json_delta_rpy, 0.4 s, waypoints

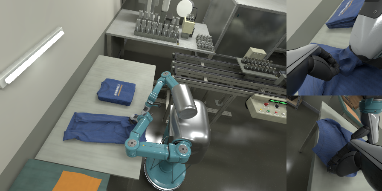R 348 -157 29, 0 0 -100, 49 87 0, 0, tips 15 38 125, 21 51 126, 3 47 124. L 430 -77 48, 5 -2 -100, -94 35 -5, 0, tips 16 -47 121, 21 -58 125, 4 -53 124. Base. Camera 378 682 1219, 1 -69 -73, -98 -15 13

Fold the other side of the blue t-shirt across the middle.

{"right": {"position": {"x": -0.1, "y": 0.1, "z": 0.0}, "thumb": {"thumb_x": 4.0, "thumb_y": 30.2, "thumb_z": -14.4}, "index": {"index_x": -2.6, "index_y": -20.6, "index_z": -10.0}, "middle": {"middle_x": 2.0, "middle_y": -7.2, "middle_z": -4.2}}, "left": {"position": {"x": 2.1, "y": 20.1, "z": 15.7}, "rotation": {"roll": 0.9, "pitch": 2.7, "yaw": -4.0}, "thumb": {"thumb_x": 2.8, "thumb_y": -17.1, "thumb_z": -8.3}, "index": {"index_x": -1.2, "index_y": 16.7, "index_z": -7.3}, "middle": {"middle_x": 0.0, "middle_y": 7.0, "middle_z": -3.0}}}
